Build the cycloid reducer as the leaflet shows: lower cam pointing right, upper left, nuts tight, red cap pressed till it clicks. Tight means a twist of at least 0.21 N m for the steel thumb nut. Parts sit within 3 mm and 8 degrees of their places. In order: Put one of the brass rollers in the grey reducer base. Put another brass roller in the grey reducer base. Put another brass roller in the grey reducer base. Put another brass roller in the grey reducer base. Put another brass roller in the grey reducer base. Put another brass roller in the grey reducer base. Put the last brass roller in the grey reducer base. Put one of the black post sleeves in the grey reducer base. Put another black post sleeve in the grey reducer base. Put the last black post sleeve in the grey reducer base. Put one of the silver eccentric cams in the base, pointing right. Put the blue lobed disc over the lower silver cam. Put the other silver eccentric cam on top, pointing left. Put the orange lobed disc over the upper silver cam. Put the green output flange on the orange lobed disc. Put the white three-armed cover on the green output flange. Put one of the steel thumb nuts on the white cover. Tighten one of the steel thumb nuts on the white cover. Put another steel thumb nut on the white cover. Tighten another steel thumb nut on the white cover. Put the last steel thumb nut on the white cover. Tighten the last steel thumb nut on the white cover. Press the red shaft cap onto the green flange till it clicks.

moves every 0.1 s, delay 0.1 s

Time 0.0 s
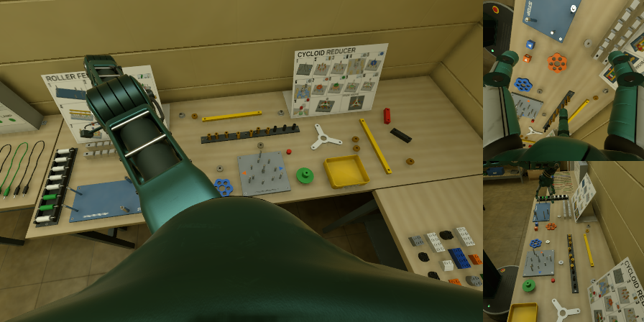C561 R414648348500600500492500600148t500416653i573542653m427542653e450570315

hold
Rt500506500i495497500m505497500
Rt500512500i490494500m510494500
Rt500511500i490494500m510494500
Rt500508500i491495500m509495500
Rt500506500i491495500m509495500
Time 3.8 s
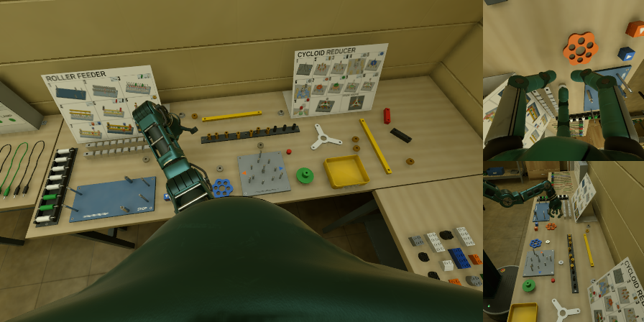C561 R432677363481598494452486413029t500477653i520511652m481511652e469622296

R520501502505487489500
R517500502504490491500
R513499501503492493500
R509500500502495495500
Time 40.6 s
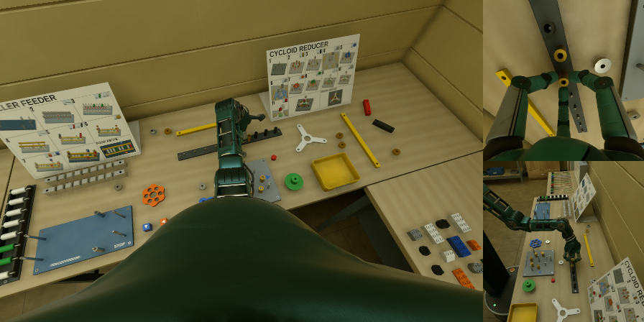C561 R498687382500600500452500412021t500481652i516509653m483510652e496626301

Rt500505500i495497500m504498500
Rt500502500i499499499m504498500
R499499500t500504498i494496496m505497497
R499495500t500510494i486492491m513493492
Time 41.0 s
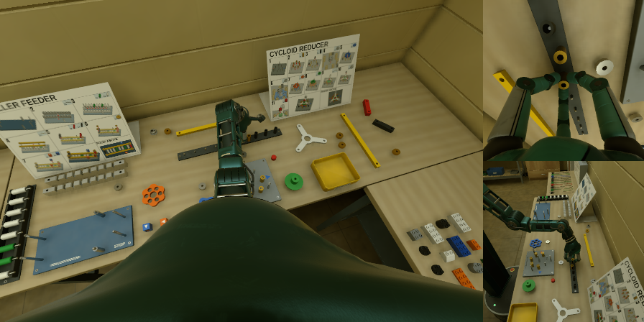C561 R498688382500600500452500412015t500485653i513508653m486508653e496626301

R500489499t500511494i484491491m514492491
R502478496500501500500i486492492
R504468490500502500500
R511467474500504500500t500510495i485492492m515491492
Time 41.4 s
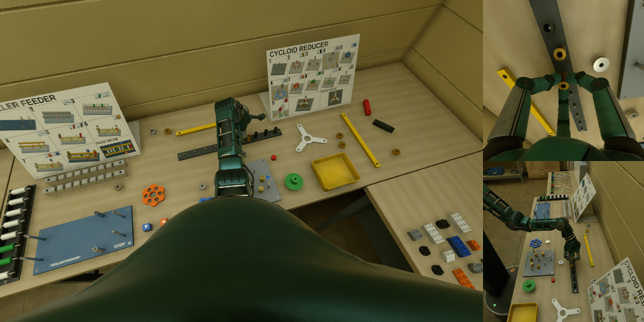C561 R499684381500600500451500413012t500486652i511507652m487508652e496627300

R517475456499506500500t500512494i483491490m517490490
R522486445499507500500t500513493i482490488m519489488
R523494441499506500500t500514493i481489488
R523501442499506500500m520489487
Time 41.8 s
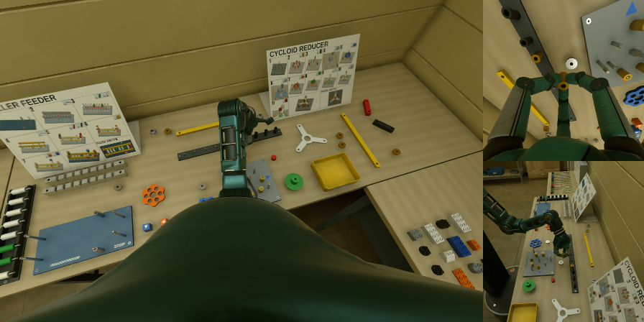C561 R505673365500600501445501417011t500487652i511507652m487508652e498635287

R521505448499506500500
R515508462499505500500
R509509477
R505508489499501499500
